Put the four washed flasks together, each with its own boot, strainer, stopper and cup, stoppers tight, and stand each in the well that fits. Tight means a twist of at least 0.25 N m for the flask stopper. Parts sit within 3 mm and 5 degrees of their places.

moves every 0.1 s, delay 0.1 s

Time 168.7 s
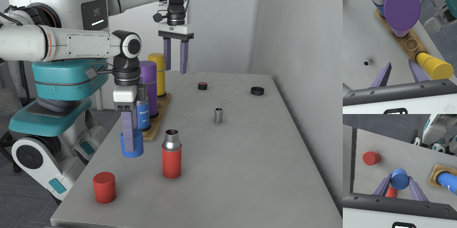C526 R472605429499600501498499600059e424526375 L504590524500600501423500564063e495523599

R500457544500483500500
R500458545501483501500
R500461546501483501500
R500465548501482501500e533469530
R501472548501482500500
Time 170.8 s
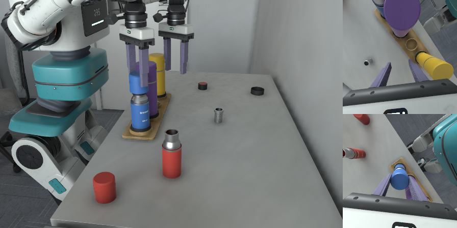C526 R473587475499600500440499580059e459507402 L504590524500600500423500564063e495523599

R500513500
R500510500
R500507500
R499505500
R500504500
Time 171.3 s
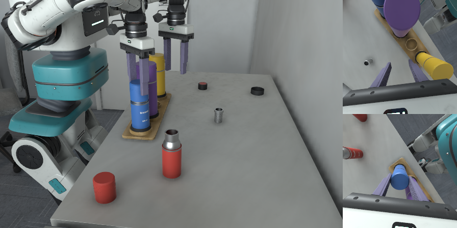C526 R473592475499600501440499580059e460510402 L504590524500600500423500564063e495523599

R500503500
R500502499
R500502499
hold
hold
R500501500499500500517 L500500500500500500511
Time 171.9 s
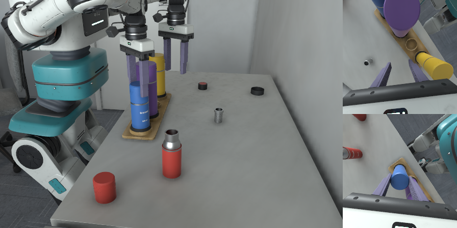C526 R473593475499600501440499580059e460510402 L504590524500600500423500564063e495523599

hold
hold
hold
hold
hold
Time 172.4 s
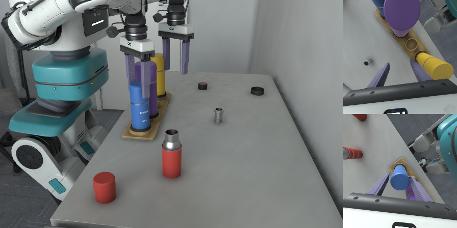C526 R473594475499600500440499580076e461510403 L504590524500600500423500564074e495523599

R500499500
R500495499 L499496497
R500488499 L499492491499499501500
R500477497500501500500 L497484482497497502500
R500469493500502500500 L495476473495496503500
R499468483500505500500 L494471463494495504500e505487477
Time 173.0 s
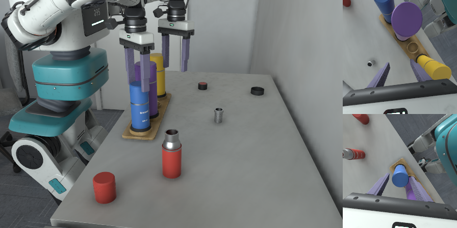C526 R473584473499600500442499581076e457507401 L502584516497600496421500561074e496521594

R498473472500508500500 L495469456493494505500e505486473
R497485459500512500500 L496474452492493506500e506493471
R495497450500516501500 L496482450491493506500e506499472
R495506443500518501500 L494494447490492506500e506503472
R496511440499518500500 L493502444489492506500e506508472
